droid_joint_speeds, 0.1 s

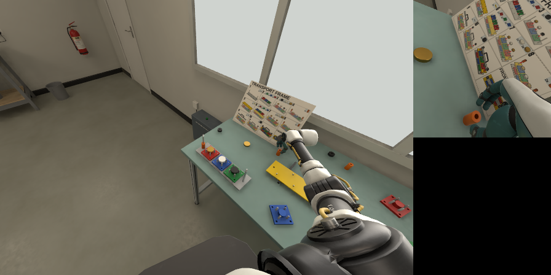R joints 19 45 54 42 -45 1, 451 -650 876, 0 0 -100, 91 -42 0, 34, tips 15 22 124, 24 71 125, 6 71 125, -10 41 66, -21 39 60. Torso joints 453. Base. Head -22 45. Camera 66 -37 1558, 66 -26 -71, -37 -93 0

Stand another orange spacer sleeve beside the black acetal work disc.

[0.21, -0.10, -0.37, 0.01, 0.09, -0.26, 0.65, 0.000, 0.000, 0.000, 0.000, 0.000, 0.000, 0.000, 0.000, 0.000, 0.000, 0.000, 0.000, 0.000, 0.000, 0.000, 0.000, 0.000, 0.000, 0.00, 0.00, 0.00]
